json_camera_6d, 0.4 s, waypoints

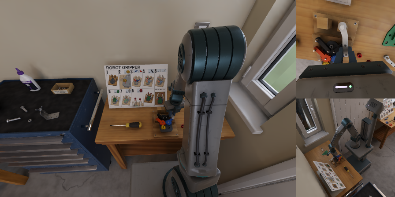R 149 99 741, 0 68 73, 96 -21 20, 14. Base. Camera 683, 0 -68 -73
{"arm": {"position": [0.149, 0.099, 0.741], "rotation": [-0.293, -0.703, 0.648, 0.956, -0.212, 0.202], "gripper": 0.014}, "base": [0.000, 0.000, 0.000]}

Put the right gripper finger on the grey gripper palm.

{"arm": {"position": [0.149, 0.100, 0.742], "rotation": [-0.303, -0.702, 0.644, 0.953, -0.220, 0.208], "gripper": 0.029}, "base": [0.000, 0.000, 0.000]}
